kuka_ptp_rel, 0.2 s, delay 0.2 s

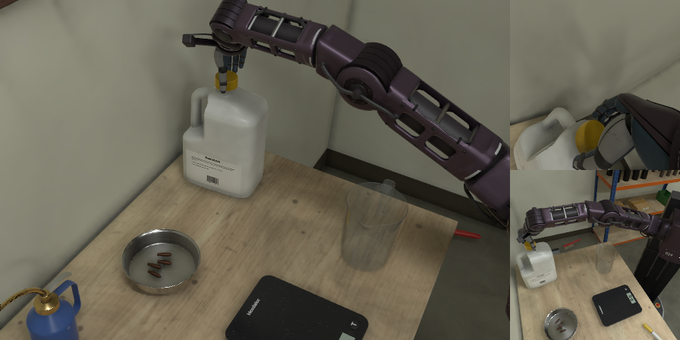R joints -51 143 -35 32 156 -69 63, 433 -653 268, 0 0 -100, -27 -96 0, 61, tips 13 3 104, 18 75 105, 3 77 105, -11 74 102, -23 75 92. Torso joints 685. Camera 730 387 934, -26 -72 -64, -95 30 6

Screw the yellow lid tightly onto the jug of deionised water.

PTP_REL {A1 11.21, A2 -7.64, A3 7.14, A4 6.38, A5 -9.81, A6 6.12, A7 -17.52}
GRIP(60.3)
SET_little({little_x -0.3, little_y 1.0, little_z -0.5})
SET_torso({t1 -0.9})
